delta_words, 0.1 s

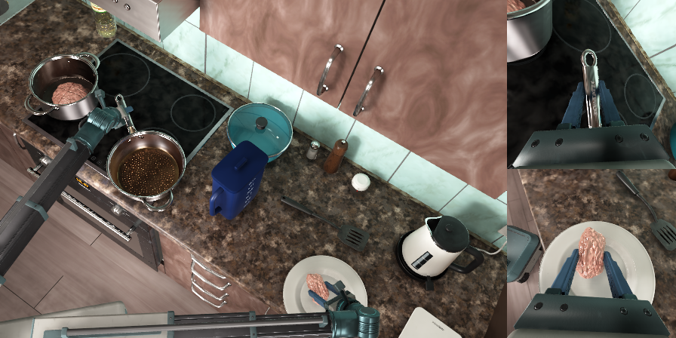R 356 1442 399, -32 76 57, 88 1 48, 46. L -303 1432 1009, 14 72 68, 84 -45 30, 26. Camera 1510, 9 87 49, 99 -10 0

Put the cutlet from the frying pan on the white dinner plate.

R right 19 down 23 near 6 tipnear 8 cw 1 tipright 4 close 1 L right 0 tipaway 0 close 26
